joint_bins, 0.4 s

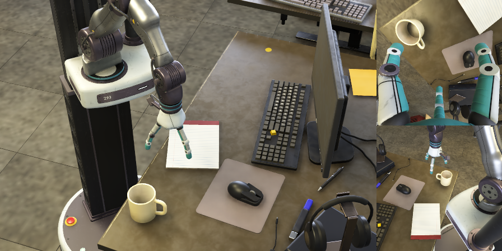R joints -12 32 109 39 -64, 406 74 241, 0 0 -100, 24 97 0, 119, tips 0 -69 123, 59 34 123, -59 34 123. Torso joints 682. Camera 1496 -372 1350, -68 31 -67, 43 90 -2

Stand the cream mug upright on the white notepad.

160 139 132 113 128 255 128 128 128 128 128 128 128 128 128 128
